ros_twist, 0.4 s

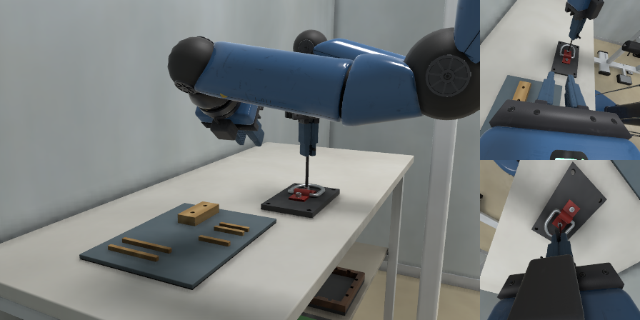R 526 -206 956, 0 0 -100, 72 69 0, 5. L 565 27 1021, 0 -82 -57, -100 0 0, 24. Camera 240 760 1159, 42 -88 -22, -91 -43 0

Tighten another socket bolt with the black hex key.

right_twist: {linear: {x: -0.002, y: -0.001, z: -0.006}, angular: {x: 0.00, y: 0.00, z: 0.01}}
right_gripper: {position: 0.000}
left_twist: {linear: {x: 0.000, y: 0.000, z: 0.000}, angular: {x: 0.00, y: 0.00, z: 0.00}}
left_gripper: {position: 0.024}
